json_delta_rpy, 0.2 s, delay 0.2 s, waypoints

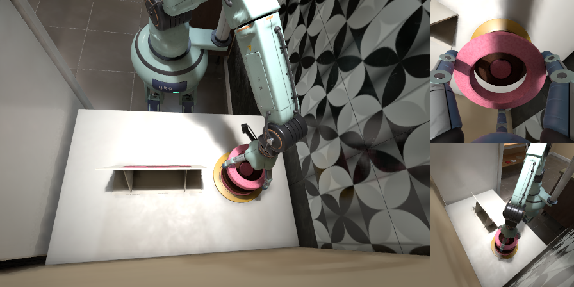R 455 273 128, 0 0 -100, -1 100 0, 142, tips 0 -84 145, 68 37 147, -71 39 146. Base. Camera 663 33 792, -39 17 -91, 5 98 17

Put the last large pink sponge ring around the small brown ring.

{"arm": {"position": {"x": 1.0, "y": 0.0, "z": -7.0}, "rotation": {"roll": 0.0, "pitch": 0.2, "yaw": 0.0}, "grip": 0.93, "thumb": {"thumb_x": -1.0, "thumb_y": 10.6, "thumb_z": 3.3}, "index": {"index_x": -10.0, "index_y": -8.5, "index_z": 3.0}, "middle": {"middle_x": 7.0, "middle_y": -6.1, "middle_z": 3.0}}, "base": {"forward": -0.7, "left": -0.2, "turn_left": 0.0}}
